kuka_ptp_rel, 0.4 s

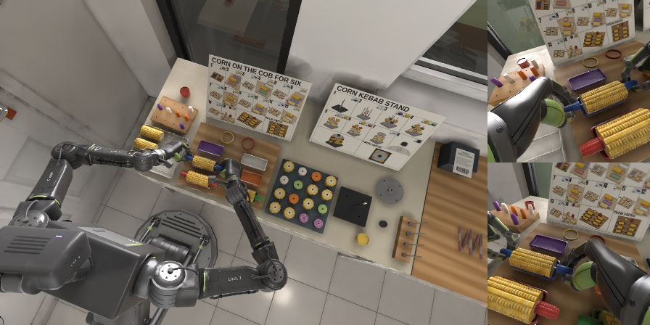R joints 42 65 -61 115 51 -37 65, 472 -193 46, 2 52 -86, 100 -1 2, 10, tips 13 34 124, 24 59 126, 6 58 125, -10 42 57, -22 42 52. L joints 58 28 -80 110 27 -67 94, 469 -33 47, 0 -43 -90, -100 0 0, 10, tips 13 -33 124, 25 -59 126, 6 -58 125, -10 -41 58, -21 -41 52. Torso joints 354. Base. Camera 241 -380 1159, 25 9 -96, 33 -94 0

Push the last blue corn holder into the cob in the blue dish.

R: PTP_REL {A1 -0.24, A2 -1.59, A3 0.41, A4 0.50, A5 -2.38, A6 -1.84, A7 2.29}
R: GRIP(0.0)
R: SET_thumb({thumb_x 1.7, thumb_y 0.1, thumb_z -0.1})
R: SET_index({index_x -0.1, index_y 1.0, index_z 0.7})
R: SET_middle({middle_x -0.6, middle_y -1.0, middle_z -0.9})
R: SET_little({little_x -1.1, little_y 0.8, little_z -1.2})
L: PTP_REL {A1 0.37, A2 -2.18, A3 -0.22, A4 -1.30, A5 -0.18, A6 -1.02, A7 -0.19}
L: GRIP(0.0)
L: SET_thumb({thumb_x 0.6, thumb_y -1.0, thumb_z -0.1})
